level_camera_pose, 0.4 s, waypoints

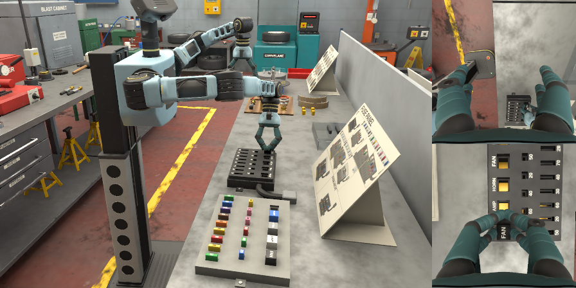R 192 541 1193, -8 91 -42, -98 0 19, 0, tips 19 -4 130, 19 5 131, -19 16 130, -19 -18 130. L 115 345 1554, 0 100 0, 98 0 -19, 112, tips 19 66 131, 19 -66 131, -19 -66 131, -19 66 131. Base. Camera 1473, 0 40 92, 100 1 0
R548635548492591458402500519000t500500500i500500500m500500500r500500500 L529586638500600500598500481112t500500500i500500500m500500500r500500500 B500500500

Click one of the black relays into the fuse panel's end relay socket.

R548635548492590458402500519000t500526481i500461466m500461474r500539473
